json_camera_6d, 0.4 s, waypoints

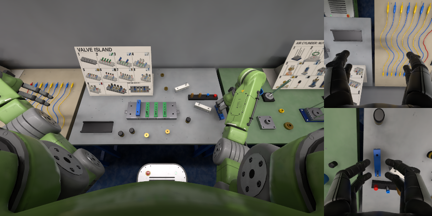R 351 4 754, -1 46 89, -99 14 -8, 33, tips 18 -24 146, 18 25 146, -18 25 146, -18 -24 146. L -574 -34 588, 0 47 88, -100 0 0, 126, tips 18 74 147, 18 -74 147, -18 -74 147, -18 74 147. Base. Head 0 62. Camera 756, 0 -47 -88
{"right": {"position": [0.351, 0.004, 0.754], "rotation": [0.158, 0.877, -0.455, -0.987, 0.136, -0.080], "gripper": 0.033, "thumb": [0.018, -0.024, 0.146], "index": [0.018, 0.025, 0.146], "middle": [-0.018, 0.025, 0.146], "ring": [-0.018, -0.024, 0.146]}, "left": {"position": [-0.574, -0.034, 0.588], "rotation": [-0.001, 0.883, -0.468, -1.000, -0.002, 0.000], "gripper": 0.126, "thumb": [0.018, 0.074, 0.147], "index": [0.018, -0.074, 0.147], "middle": [-0.018, -0.074, 0.147], "ring": [-0.018, 0.074, 0.147]}, "base": [0.000, 0.000, 0.000], "head": [0.001, 1.082]}

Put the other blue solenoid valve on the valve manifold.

{"right": {"position": [0.353, 0.033, 0.807], "rotation": [0.167, 0.869, -0.465, -0.986, 0.148, -0.076], "gripper": 0.034, "thumb": [0.018, -0.024, 0.147], "index": [0.018, 0.025, 0.146], "middle": [-0.018, 0.024, 0.146], "ring": [-0.018, -0.025, 0.146]}, "left": {"position": [-0.575, -0.034, 0.588], "rotation": [-0.001, 0.883, -0.469, -1.000, -0.002, 0.000], "gripper": 0.126, "thumb": [0.018, 0.074, 0.147], "index": [0.018, -0.074, 0.147], "middle": [-0.018, -0.074, 0.147], "ring": [-0.018, 0.074, 0.147]}, "base": [0.000, 0.000, 0.000], "head": [0.000, 1.081]}
